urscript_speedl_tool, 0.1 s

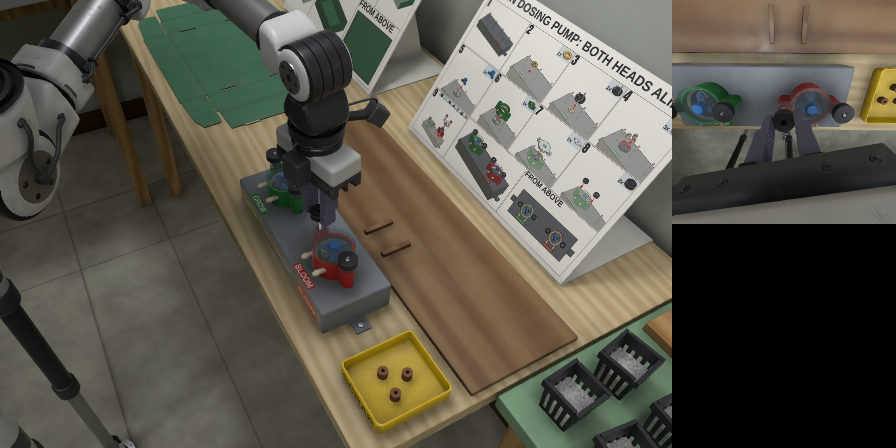R -22 580 563, 0 100 0, 66 0 -75, 25. Base. Camera 706, 0 73 68, 100 0 0

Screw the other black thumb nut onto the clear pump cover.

speedl(in_tool([0.009, -0.004, 0.030, 0.00, 0.00, 0.00]), a=5)
rq_move(217)
set_base([0.000, 0.000, 0.00])
